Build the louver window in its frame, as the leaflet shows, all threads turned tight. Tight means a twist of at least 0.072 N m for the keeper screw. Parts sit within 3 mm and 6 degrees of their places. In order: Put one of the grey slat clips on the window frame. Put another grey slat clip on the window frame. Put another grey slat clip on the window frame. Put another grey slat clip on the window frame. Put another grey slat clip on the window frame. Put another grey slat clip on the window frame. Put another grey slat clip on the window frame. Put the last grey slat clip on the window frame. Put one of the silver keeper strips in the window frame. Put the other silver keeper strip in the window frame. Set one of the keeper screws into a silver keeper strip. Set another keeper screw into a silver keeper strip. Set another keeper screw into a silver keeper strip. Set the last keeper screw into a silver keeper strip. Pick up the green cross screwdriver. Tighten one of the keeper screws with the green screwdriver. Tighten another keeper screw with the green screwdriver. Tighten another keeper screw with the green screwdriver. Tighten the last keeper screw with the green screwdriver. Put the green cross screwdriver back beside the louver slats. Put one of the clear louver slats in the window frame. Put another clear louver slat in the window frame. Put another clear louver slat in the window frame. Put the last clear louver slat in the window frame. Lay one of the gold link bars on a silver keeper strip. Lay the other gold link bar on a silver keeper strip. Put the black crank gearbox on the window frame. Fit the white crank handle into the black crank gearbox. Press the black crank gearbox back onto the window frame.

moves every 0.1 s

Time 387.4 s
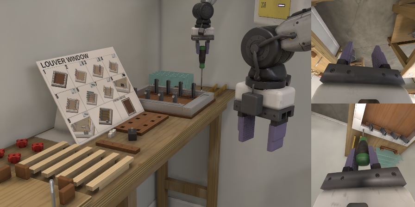C516 R548559651502600500400502502029e588442659 L546567410500600500566500425052e603485363

R500503499500517500500
R502503499500517501500
R502503499500516501500
R500504499500516500500
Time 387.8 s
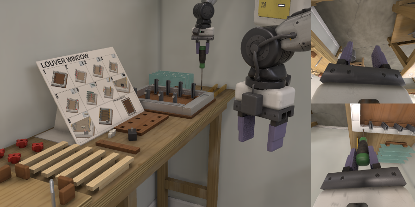C516 R549559651501600500403501526029e589442659 L546567410500600499566500425052e603485363

R498503499500516499500
R500503499500516500500
R501503499500517501500
R500501499500512500500
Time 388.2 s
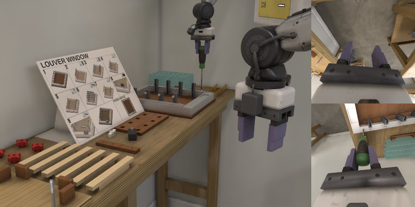C516 R548559651501600500412501548029e589443659 L546567410500600499566500425052e603485363

R500499499500503500500
R500498501499498500500
R500499501499496500500
R500499499500496500500
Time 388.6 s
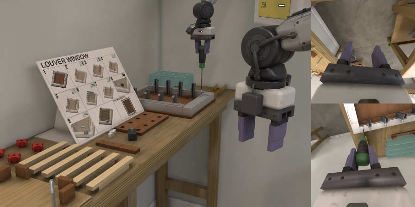C516 R548559651501600499413502548029e589443659 L546567410500600499566500425052e603485363

hold
R500498500
R500497500
R500497500
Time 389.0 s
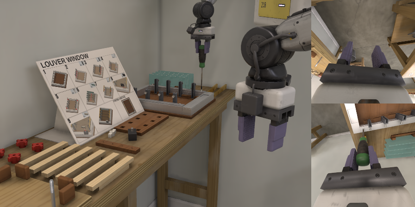C516 R548558651501600499412501547029e590442658 L546567410500600499566500425052e603485363

hold
hold
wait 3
R501500500500500501500
hold
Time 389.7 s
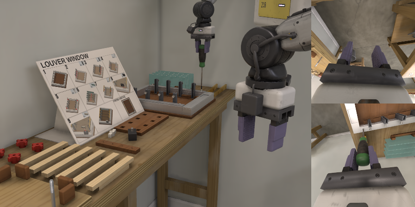C516 R548558651501600499412501547029e590442658 L546567410500600499566500425052e603485363

R502500499501490501500
R500500499501472500500
R500500500500459500500
R500499500500455500500
